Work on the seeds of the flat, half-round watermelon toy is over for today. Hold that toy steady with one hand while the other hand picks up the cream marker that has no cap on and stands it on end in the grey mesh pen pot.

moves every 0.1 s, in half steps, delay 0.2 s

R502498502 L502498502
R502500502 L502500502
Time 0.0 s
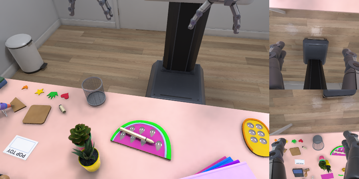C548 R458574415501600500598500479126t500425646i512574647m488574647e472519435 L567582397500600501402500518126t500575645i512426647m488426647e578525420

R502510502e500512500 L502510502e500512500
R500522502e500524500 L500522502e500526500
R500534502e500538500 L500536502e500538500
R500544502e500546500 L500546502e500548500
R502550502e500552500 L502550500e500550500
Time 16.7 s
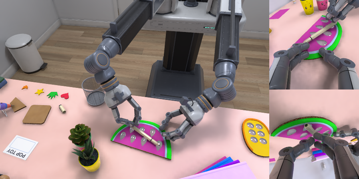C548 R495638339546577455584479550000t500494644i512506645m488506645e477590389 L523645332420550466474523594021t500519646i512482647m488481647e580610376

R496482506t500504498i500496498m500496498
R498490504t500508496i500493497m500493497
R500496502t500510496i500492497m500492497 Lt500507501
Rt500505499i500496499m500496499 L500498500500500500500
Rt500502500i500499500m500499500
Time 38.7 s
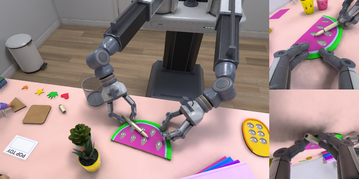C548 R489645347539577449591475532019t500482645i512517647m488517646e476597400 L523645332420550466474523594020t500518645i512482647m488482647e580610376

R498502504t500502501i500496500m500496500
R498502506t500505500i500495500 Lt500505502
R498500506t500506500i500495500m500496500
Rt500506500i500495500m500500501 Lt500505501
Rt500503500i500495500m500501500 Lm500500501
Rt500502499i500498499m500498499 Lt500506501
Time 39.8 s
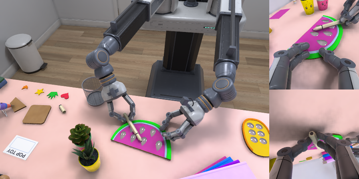C548 R489646348539577450591475532009t500487646i512512647m488514647e476597401 L524645332420550466474523594020t500519645i512482647m488483647e580610376

R502494500
R502488500
R500484502
R500482502
R500480502 Lm500498501
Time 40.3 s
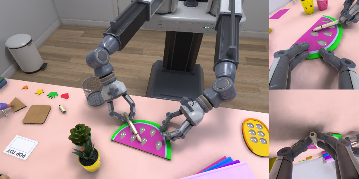C548 R489644348539577450591475532008t500488646i512512647m488513647e476596401 L523645332420550466474523594020t500519645i512482647m488482646e580610376

R502476502
R500476504
R500478504
R500480502
R500480502
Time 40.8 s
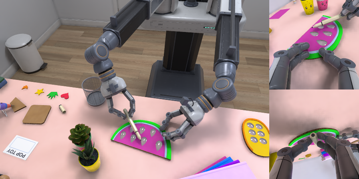C548 R489639348539577450591475532008t500488645i512512647m488513647e476592402 L523645332420550466474523594020t500519645i512482647m488482647e580610376

R500482502 Lm500498500
R500486502
R500490502 Lt500506502
hold
Lm500501500
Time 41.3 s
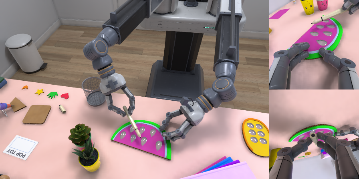C548 R489636349539577450591475532008t500488645i512512647m488513647e476589402 L523645332420550466474523594021t500519645i512482647m488480647e580610376

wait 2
R502496502500498502500
R502492502
R502486504502498506500
R500482506506498508500
R503476508509496509500
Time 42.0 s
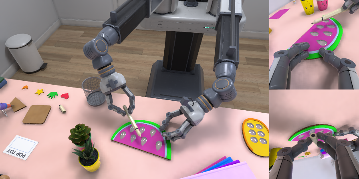C548 R489635349538578450591476532008t500488645i512512647m488513647e477587402 L523645332420550466474522594021t500519645i512482647m488481647e580610376

R501470510509496511500
R501466514511494515500
R499462516513494517500
R497460516513494517500
R495456518515494519500
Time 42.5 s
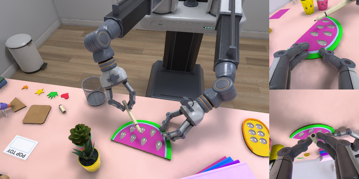C548 R489629351531585458592483534008t500488645i512512647m488513647e481577400 L523645332420550466474522594021t500519645i512482647m488481647e580610376

R491454521515492521500
R489452523517492521500t500503499i500495498
R486452527518492523500 Lt500506503
R486452529520492525500
R482450529520490525500
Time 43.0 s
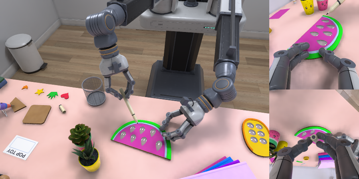C548 R486618357518594472592494538007t500488645i512512647m488511646e485563397 L523645332420550466474522594021t500519645i512482647m488481647e580610376

R478452529520490525500t500504499 Lt500506502
R476454532520490525500t500503499i500496499
R474456532520490527500t500504499 Lt500506501
R472460532520492527500t500504498i500495498
R470462530520492525500
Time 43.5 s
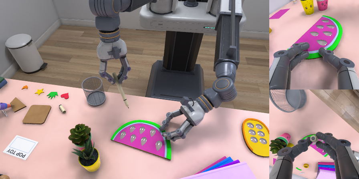C548 R480607365498599489588507546006t500488646i512512647m488511646e490551395 L524645332420550466474522594020t500519646i512482647m488481647e580610376

R468464530520490525500m500498499
R466468530520490525500t500505498
R468474530520492525500t500503499i500496499m500499500
R468476528518492523500 Lt500506501
R468480526518492523500t500504499
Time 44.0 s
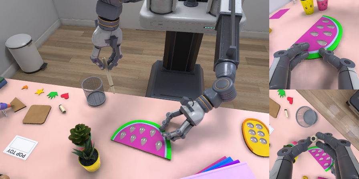C548 R471598373476597504581518555006t500489645i512511646m488511646e494546393 L524645332420550466474522594020t500519646i512482647m488481647e580610376

R467484524515492521500t500503499
R469488522515494519500
R471490522513494517500
R473494518513494517500
R477496516511496515500
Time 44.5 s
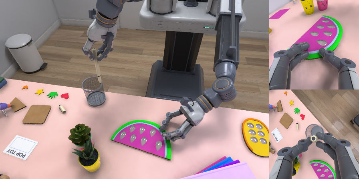C548 R463594379458590515574524563006t500489645i512512647m488511646e495547393 L523645332420550466474522594021t500519645i512482647m488481647e580610376

R479498511509496513500
R481498509507496510500 Lt500506502
R485500509506498508500
R486500507 Lm500501500
R490500505
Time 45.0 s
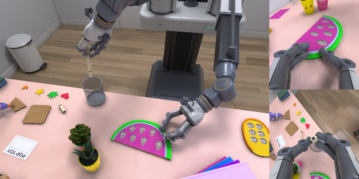C548 R457594382448583520568526568006t500489645i512512647m488511646e495550393 L523645332420550466474522594021t500519645i512482647m488481647e580610376

R494498502
hold
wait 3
R500498502500498500500 Lt500505502
hold
R500498500498498496500
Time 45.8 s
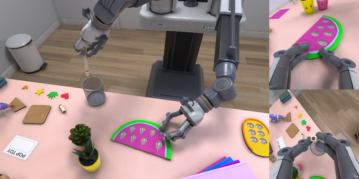C548 R455594383447582521568526569006t500489645i512512647m488511646e495550393 L523645332420550466474522594021t500519645i512482647m488482647e580610376

R498498498498500494500
R498500496497498492500
R498502496497498492500
R498504496497498490500
R496506496497498490500 Lm500499500
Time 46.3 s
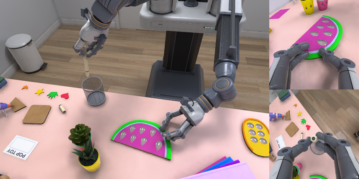C548 R455594382450585519568524569006t500489645i512512647m488511646e492549394 L523645332420550466474522594020t500519645i512482647m488482647e580610376

R494512496497496488500 Lm500499500
R494516498497496488500 Lm500499500
R492520499497496488500 Lm500501500
R494522498495498488500 Lm500501500
R492526499495498486500
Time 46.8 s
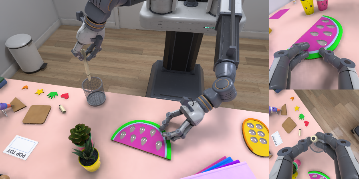C548 R453598381458589516568519571006t500489645i512512647m488511646e487550394 L523645332420550466474522594021t500519645i512482647m488481647e580610376

R492530501495496486500
R492534501497496488500 Lt500506502
R492534501497498490500
R492534501497498490500
R492534501497498490500
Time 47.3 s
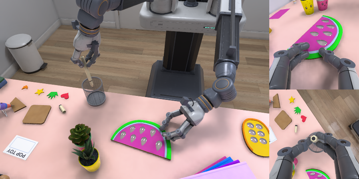C548 R452606380468594513568514572006t500489645i512512647m488511646e480555395 L523645332420550466474522594020t500519645i512482647m488481647e580610376

R494534500497498492500
R496532500498498494500
R496528502498498496500
R498526500498498496500
R500522500
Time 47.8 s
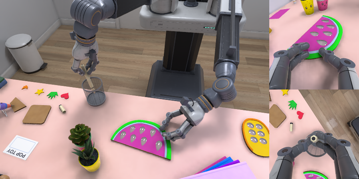C548 R450615380474596510568510573006t500489645i512512647m488511646e476562397 L524645332420550466474522594020t500519645i512482647m488482647e580610376

R502518500
R502512500
R502506500 Lt500506501
R500502502
hold
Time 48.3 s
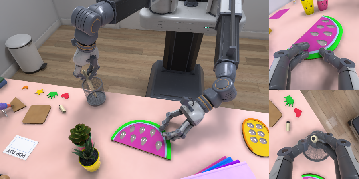C548 R450620380475596509567510573006t500489645i512512647m488511646e476565397 L524645332420550466474522594020t500519645i512482647m488482647e580610376

R500498502
hold
Rt500502499
Rt500501500i500499500
Rt500499500i500501500m500501500 Lt500505502m500499500
Rt500498500i500502500m500503500
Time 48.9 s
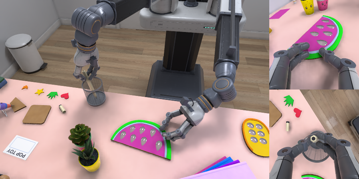C548 R450621380475596509567510573006t500488646i512512647m488511646e476566397 L523645332420550466474523594021t500519645i512482647m488482647e580610376

Rt500497500i500504500m500504500
Rt500495500i500505500m500505500
Rt500494500i500505500m500506500
Rt500495500
hold
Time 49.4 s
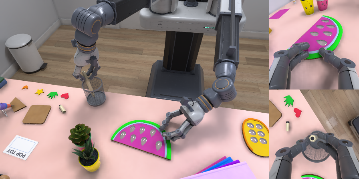C548 R450621380475596509567510573017t500483646i512517647m488516646e476566397 L523645332420550466474522594021t500519645i512482647m488481647e580610376

Lm500501500
Rt500498500i500502500m500501501
R502494500t500499500
R502488500t500497500i500503500m500503500
R504480500
R508474499t500497500i500503500m500503500
R510468499t500490500i500511500m500511500 Lt500506502
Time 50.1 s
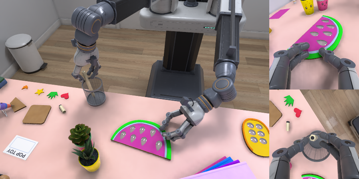C548 R450619380475596509567510573025t500478646i512521647m488520647e476564397 L523645332420550466474522594020t500519645i512482647m488481647e580610376

R512464499t500482500i500518500m500518500
R512460501t500479500i500522500m500522500
R512456503
R514454505
R514454507
